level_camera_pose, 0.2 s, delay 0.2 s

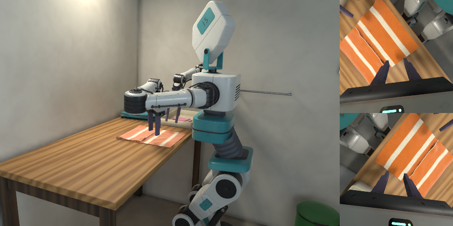R 25 409 1543, -15 98 -16, -97 -17 -14, 52. L -70 409 1309, 0 98 21, 61 17 -78, 52. Base. Camera 1290, 1 23 97, 100 -4 0
R506602636485598484403483486052 L483602577500598521561517422052 B500500500

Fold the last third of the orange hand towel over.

R516606629496599485402493480052 L495605575508599513557506418052
